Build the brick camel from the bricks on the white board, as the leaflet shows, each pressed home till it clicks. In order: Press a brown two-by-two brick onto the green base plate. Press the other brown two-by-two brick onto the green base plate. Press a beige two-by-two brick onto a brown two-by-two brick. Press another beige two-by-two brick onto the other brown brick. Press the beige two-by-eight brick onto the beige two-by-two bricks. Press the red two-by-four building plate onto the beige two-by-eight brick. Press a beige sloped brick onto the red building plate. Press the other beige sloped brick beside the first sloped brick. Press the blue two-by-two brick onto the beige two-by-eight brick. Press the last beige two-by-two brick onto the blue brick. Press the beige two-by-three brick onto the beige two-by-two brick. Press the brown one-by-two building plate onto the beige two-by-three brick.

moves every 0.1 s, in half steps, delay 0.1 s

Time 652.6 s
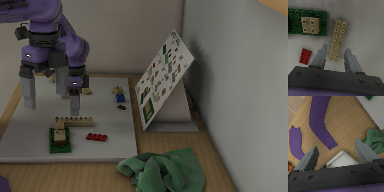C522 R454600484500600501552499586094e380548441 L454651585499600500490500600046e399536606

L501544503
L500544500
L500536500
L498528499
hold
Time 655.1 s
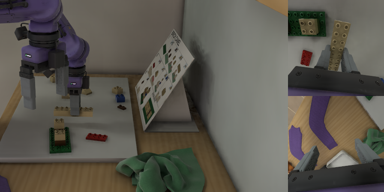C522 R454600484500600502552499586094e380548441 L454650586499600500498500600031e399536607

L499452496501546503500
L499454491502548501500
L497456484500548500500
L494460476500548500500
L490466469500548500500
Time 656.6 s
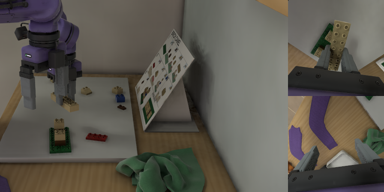C522 R454600484500600501552499586094e380548441 L448636568500600502581499559031e397532613

L485520459500548500500
L486526463500548500500
L487534470500542500500
L491538478500534500500
L495538485
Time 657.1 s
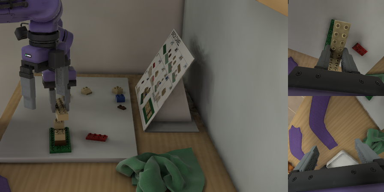C522 R454600484500600501552499586094e380548441 L445639560500600501595499530031e400536611

L499534491
L499526497498504499500
L500518500
hold
hold
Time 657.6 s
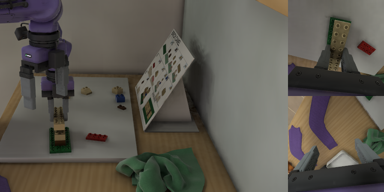C522 R454600484500600501552499586094e380548441 L445646558500600501598499521031e403539609

hold
hold
L502506501
L501510503
L501512503
L501510503
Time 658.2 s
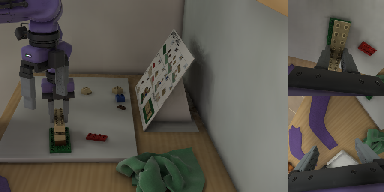C522 R454600484500600501552499586094e380548441 L445647558500600501598499521031e404540609

L501506503
hold
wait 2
L500502500
L499504502502502501500
L499506502
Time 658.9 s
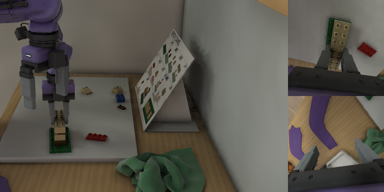C522 R454600484500600501552499586094e380548441 L445648559500600501598499521031e404540609

L499508502
L499510502
L499514502
L499516502
L499520502
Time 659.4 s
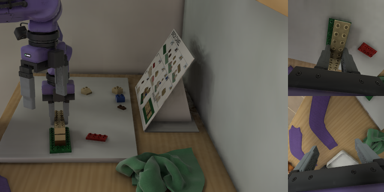C522 R454600484500600501552499586094e380548441 L445649559501600501598499521031e404540608

L499522502
L499524502
hold
L499522502
hold
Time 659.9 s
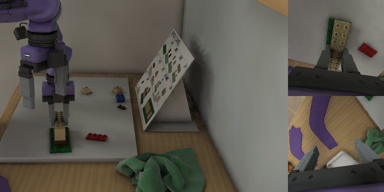C522 R453600484500600501552499586094e380548441 L445649559501600501598499521031e405541608

hold
L499512502
L499506502499500502518
hold
L502500501
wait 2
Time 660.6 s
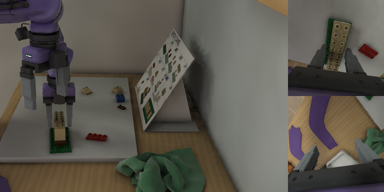C522 R454600484500600501552499586094e380548441 L445651559500600501598500521049e405541608

hold
hold
hold
L500498500
L498494499
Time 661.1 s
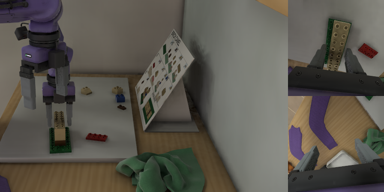C522 R454600484500600501552499586094e380548441 L445650559500600501598500521049e405541609

L498486499
L498476499
L500466500
L502458501e490486518
L506454502500496500500
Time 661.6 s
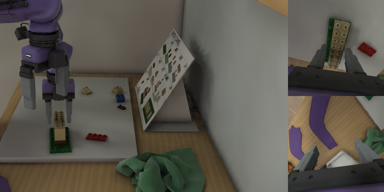C522 R454600484500600501552499586094e380548441 L445647559500600501598500521049e404540609

L511454504500490500500
L522458504500478500500
L532466505500466500500
L540476506502456501500
L545484505500452500500
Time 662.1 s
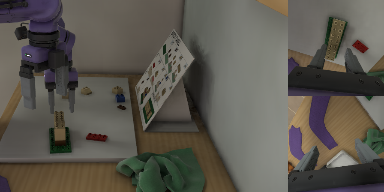C522 R454600484500600501552499586094e380548441 L448639559500600501595500530049e402537611

L549492507500450500500
L549496507500450500500
L550500507500450500500
L551502505500450500500
L553502506500450500500
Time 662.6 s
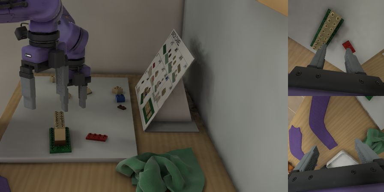C522 R454600484500600501552499586094e380548441 L457637560499600501580500559049e403539608

L553504506500450500500
L551506505501452498500
L549512507501452498500
L543520505501452498500e522534491
L538528505500450500500
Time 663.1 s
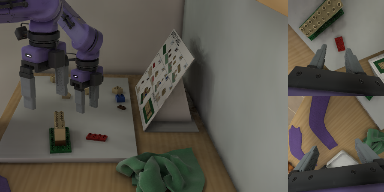C522 R454600484500600501552499586094e380548441 L467637561499600501556500583049e406544603

L530536504500450500500e526538499
L524544504500450500500
L514550503501458498500e523534502
L506550500501466498500
L503544499499478497500
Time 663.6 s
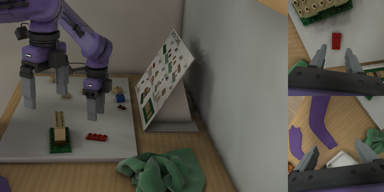C522 R454600484500600501552499586094e380548441 L473645562498600501526500597049e411551602

L500538500
L500528500
L500518500
L500508500500500500500
hold
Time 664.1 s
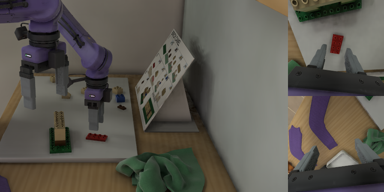C522 R454600484500600501552499586094e380548441 L474652562499600500517500599049e413555602

hold
hold
L499508502
L499518504e507510509
L498528506
L499536504e514524514
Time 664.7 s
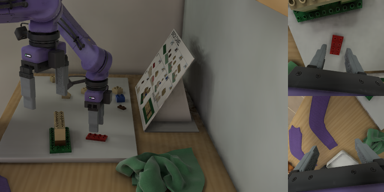C522 R454600484500600502552499586094e380548441 L474654562499600501517500599049e413556602

L501538503
L502540501
L502532501
L499524502
hold
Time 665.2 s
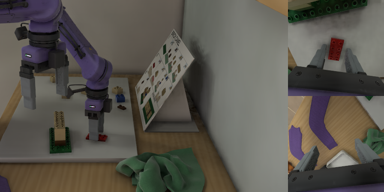C522 R454600484500600501552499586094e380548441 L474661563499600500517500599049e416561603

L500506500
hold
hold
hold
L499500497500500500460
L499498497500500500460
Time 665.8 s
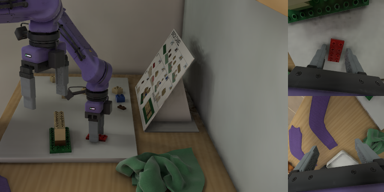C522 R454600484500600501552499586094e380548441 L474662563499600500517500599049e416562603

L499498497500500500463
hold
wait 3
L500496500
L500492500
L497482501
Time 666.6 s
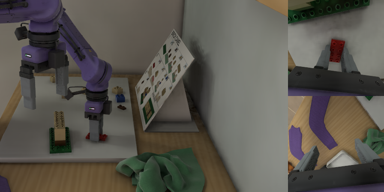C522 R454600484500600501552499586094e380548441 L474662562499600500517500599031e416562603

L497470501
L499456502
L499446502500504500500
L501440503500518500500
L500438500500532500500
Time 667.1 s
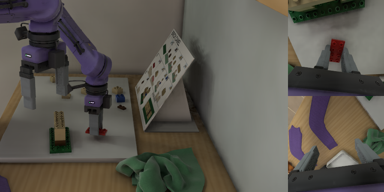C522 R454600484500600501552499586094e380548441 L474656563499600500517500599031e414558604

L500436500500542500500
L498434499500546500500
L494434500502548501500
L485438499502550501500
L473444499501550503500
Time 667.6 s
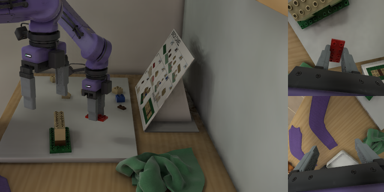C522 R454600484500600501552499586094e380548441 L473643563500600501541500591031e412552608

L462452499499550502500
L448464503499548502500
L439476504500548500500e480464539
L435488504500548500500
L433496504500550500500
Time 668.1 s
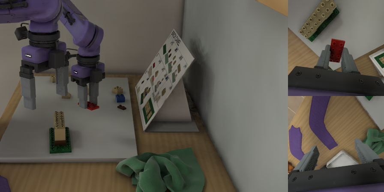C522 R454600484500600502552499586094e380548441 L466634563500600501569500572031e408545613

L435500503500550500500
L435502504500550500500
L435506503500548500500
L437512503501548503500
L442524501501546503500
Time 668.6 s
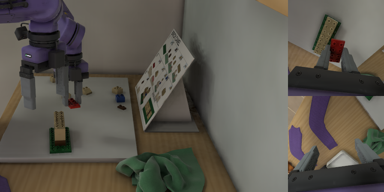C522 R454600484500600502552499586094e380548441 L453634563501600501589499545031e405540620

L451534502501542503500
L466540501500530500500
L480538502
L491532501
L495522502
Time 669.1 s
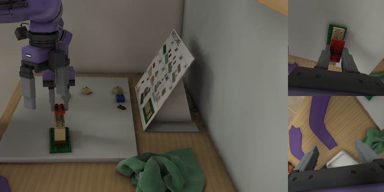C522 R454600484500600502552499586094e380548441 L444640564500600501598500522031e405540622

L497512501
hold
hold
hold
L501506503
L501510503
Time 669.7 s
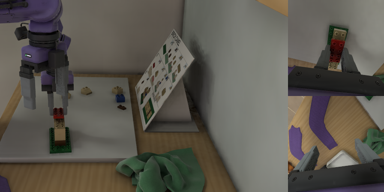C522 R454600484500600501552499586094e380548441 L443643564500600501598499521031e406541622

L501512504
L501510503
L501506503
hold
hold
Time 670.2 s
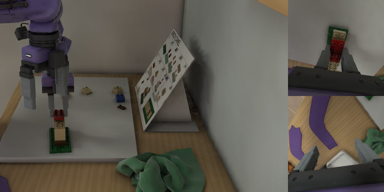C522 R454600484500600501552499586094e380548441 L444645564500600501598500521031e406542622

hold
L500502500
L500506500
L500508500
L500510500
L500512500
L500514500
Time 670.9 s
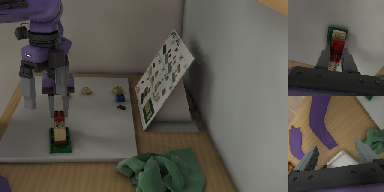C522 R454600484500600501552499586094e380548441 L444645564500600501598499521031e407542621

L500518500
L500520500
L502524501
L501526503
hold
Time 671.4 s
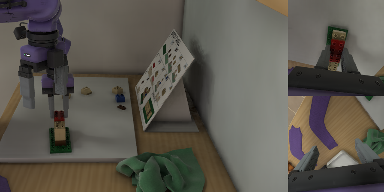C522 R453600484500600501552499586094e380548441 L444646564501600501598499521031e407542621

hold
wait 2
L501512503
L501506503499500502517
L501504503e504504506
hold
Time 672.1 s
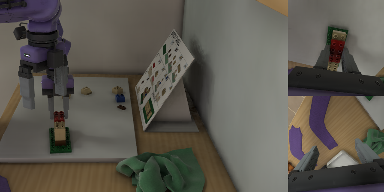C522 R454600484500600502552499586094e380549441 L444647565501600501598499521048e407543621

L498494499500500500500
hold
hold
hold
hold
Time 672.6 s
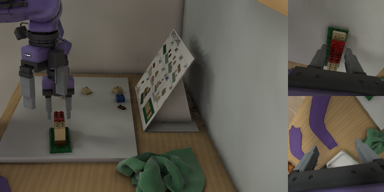C522 R454600484500600501552499586094e380548441 L444647565500600501598500521048e407543622

L500492500
L500482500
L500464500
L500450506
L502440530500494500500
